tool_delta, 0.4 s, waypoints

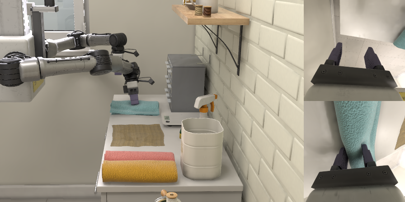R -80 623 2043, 15 90 -41, 3 -42 -91, 40. L -178 511 2265, 0 100 0, 3 0 -100, 62. Base. Camera 1481, 0 29 96, 100 -1 0

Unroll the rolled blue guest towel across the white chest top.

R498508468503499500499 L500500500 B500500500
